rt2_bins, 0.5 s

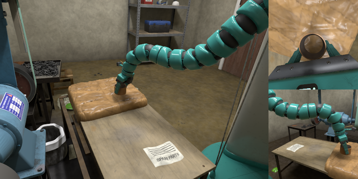R -5 -801 101, -6 -33 -94, -98 18 0, 74. Camera 852 -350 598, -82 -35 -46, -41 91 5

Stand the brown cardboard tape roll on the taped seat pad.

0 128 128 109 128 128 128 89
